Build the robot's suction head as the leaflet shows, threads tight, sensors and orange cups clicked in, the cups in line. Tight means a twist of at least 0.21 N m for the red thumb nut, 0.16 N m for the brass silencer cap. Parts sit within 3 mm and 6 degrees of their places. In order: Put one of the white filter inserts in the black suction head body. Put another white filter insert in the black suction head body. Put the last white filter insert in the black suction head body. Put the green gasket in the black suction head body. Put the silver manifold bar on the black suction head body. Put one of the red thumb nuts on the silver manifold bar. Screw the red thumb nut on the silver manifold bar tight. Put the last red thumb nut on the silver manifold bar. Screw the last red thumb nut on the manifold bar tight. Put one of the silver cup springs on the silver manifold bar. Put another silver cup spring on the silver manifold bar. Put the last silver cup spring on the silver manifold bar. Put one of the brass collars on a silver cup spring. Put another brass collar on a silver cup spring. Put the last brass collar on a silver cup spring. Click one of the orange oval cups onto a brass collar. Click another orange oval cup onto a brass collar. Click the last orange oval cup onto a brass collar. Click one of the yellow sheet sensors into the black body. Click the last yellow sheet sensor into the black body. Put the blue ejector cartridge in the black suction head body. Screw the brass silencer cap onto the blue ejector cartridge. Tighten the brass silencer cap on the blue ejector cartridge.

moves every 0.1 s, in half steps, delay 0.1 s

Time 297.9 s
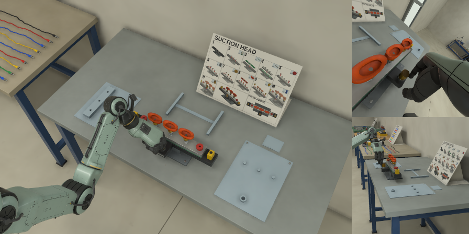C554 R470805432501600500591499460020t520529648i520583650m508552589r486549580e407776367

R560500486i500501500
R524498517
R502498533i500502500
R499498534
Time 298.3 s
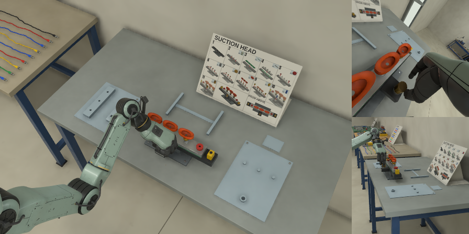C554 R480805431500600499592500460022t513527648i520583650m508552590r486549580e412774368

R512498532t509502501
R525500526t510504500
R527500524t509508500
R515498524t506511499
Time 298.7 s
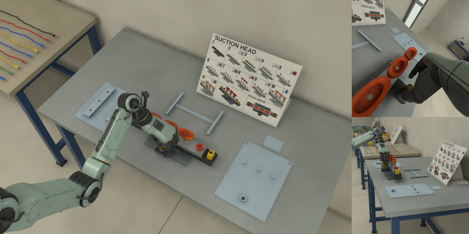C554 R483805438500600500591500460024t522524649i520583650m508552590r486549580e415771373

R469498532t502509499
R430498537t498501500
R444500511t496498500
R478500481t496497500
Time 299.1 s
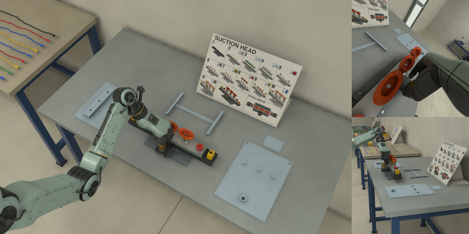C554 R474805443501600500591499459018t522530649i520583650m508552590r486549580e411770375

R500500468
R501502462t499499500i498501500
R487502460
R473502458i497504501
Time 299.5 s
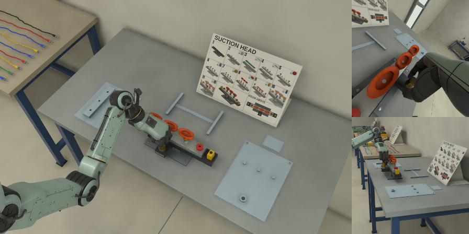C554 R475805440501600501592500461019t520529649i523582650m508552590r486549580e410773372

R466502453i496502500
R469500458i496492499
R501498474i498491499
R536504489i499496499
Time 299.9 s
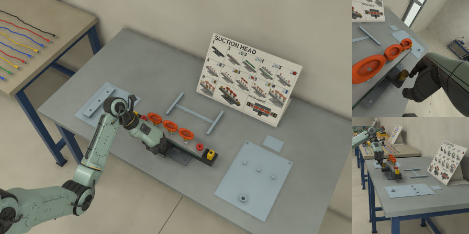C554 R469805432501600501592500460021t520528649i519586650m508552589r486549580e407776366

R542506516i500498500
R532502533500496502500
R513498524500466500500
R501498508500434498500
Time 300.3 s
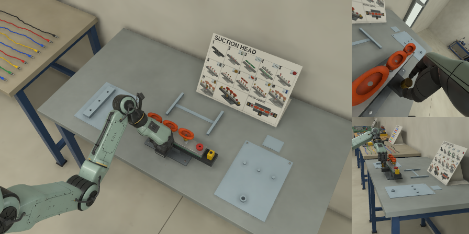C554 R477806436499600500593501464020t520528649i520584650m508552589r486549580e411774369

R498500500502420498500
R501500496502418500500
R502500498502420500500
R500500500502426500500i501497500
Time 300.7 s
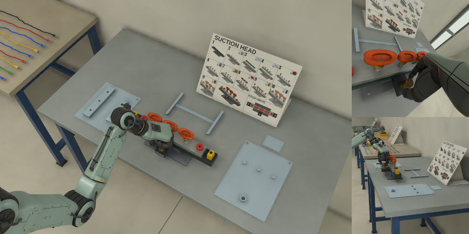C554 R477806436500600499597501522020t520528649i520584650m508552589r486549580e409780358

R498500498502450498500t500504500i501494500
R498500498502480498500i501493500
Rt500504500i501493500
Rt500504500i500496500
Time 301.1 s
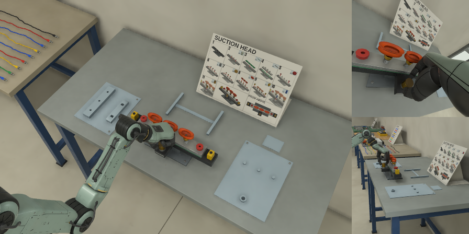C554 R477806436500600500587500550014t520532649i521578651m508552589r486549580e409782352

Rt500504500i500499499
Rt500503499i501494498
Rt501512497i502484496m500500497r500500498
Rt502520494i504475492m500499496r500500496
R500500500t502524492i505472490m500500496
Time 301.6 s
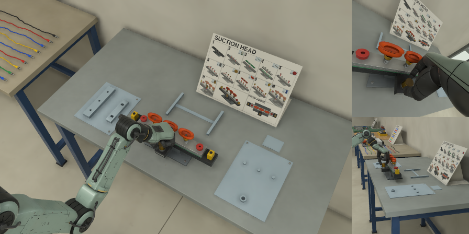C554 R477806436500600500587500550011t520534648i521577650m508552589r486549579e409782351

Rm500500496r500500497
Rt502524492m500500496r500500497
R498500502500512500500m500500496r500500497
R498500502500526500500m500500496r500501497
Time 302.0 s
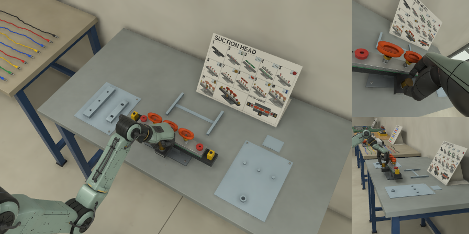C554 R477806436500600500587500550010t521535648i524575651m508552583r486549574e409782351

R498500502500534500500m500500496r500501497
R498500502500536500500
R500500500500536500500t505524493m500501497r500501497
R500498500500536502500
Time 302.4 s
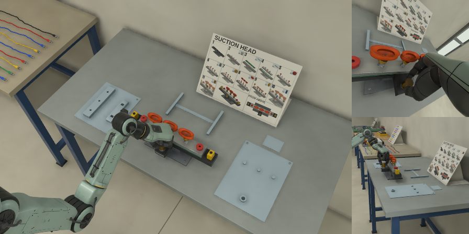C554 R477806436501600500596499528009t516535648i525575651m508552578r486550571e408781355

R500500500498538502500t510524493m500502498r500501498
R498500498498538500500
R498500498500536500500t514525492r500501499
R498498498500536500500
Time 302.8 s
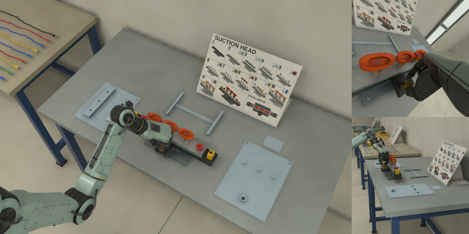C554 R477806436501600500600499500010t512535648i526574651m508554576r486551568e409779360

R498498498498526500500t516525492
hold
hold
Rt511521494i500476491
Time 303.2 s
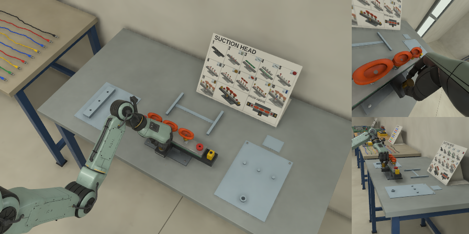C554 R477806436501600500599499483010t517535648i526574651m508554575r486552567e409777364

R499498496t504509498i498490497
Rt499500500i499500500
R499498496t499500500i500501500
Rt500499500
hold
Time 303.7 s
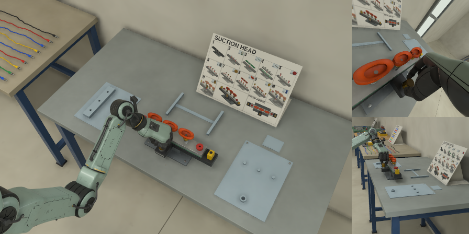C554 R477806436501600500599499483012t517534648i526577651m508554575r486552567e409777364

Rt500498499i500500499
R500500498500502502500t501494500i499506499m500499503r500499502
R500500500500508502500t501493500i498508499m500498508r500498506
R500498500500516500500t501496500i495507499m500498509r500499506
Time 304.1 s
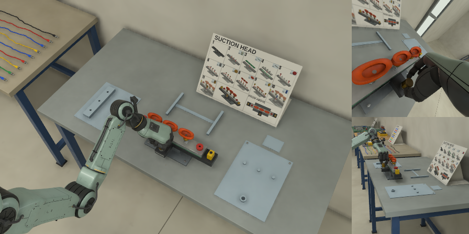C554 R477806436500600500598500482016t517531648i526579651m508554576r486551568e410777364

R500498500500520500500t502500501i496502500m500499508r500499507
R502500500500522500500i497499500m500500506r500499506
R500500500500522500500r500499505
R498500498500520500500i499499500
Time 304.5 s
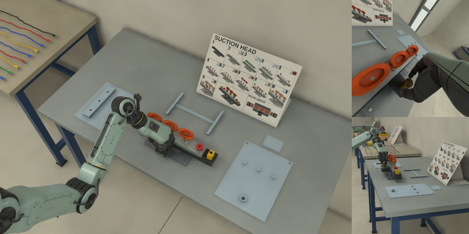C554 R477805436500600500595500468021t519528649i521585650m508552587r486549577e411775368

R490498481m500501501
R485496462500504500500
R507498461
R532500472
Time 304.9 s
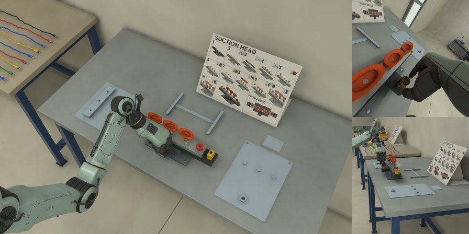C554 R475805432500600500591500459021t520528649i520584650m508553589r486549579e410776367

R531502498
R515502524
R504500533
R499498534t505500500
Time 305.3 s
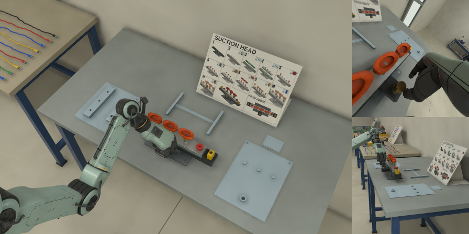C554 R480805430499600500591500459021t515528649i520584650m508553589r486549579e412775367

R510498534t511499501
R522498533t515499501
R526500530t517505500
R518498529t513511499
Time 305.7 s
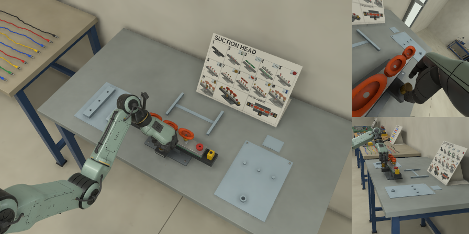C554 R481805436500600500592500460030t514519649i520584650m508553589r486549579e414772371

R471500532t504507499
R431498535t496501500
R442498510t494499500
R478500483t495499500
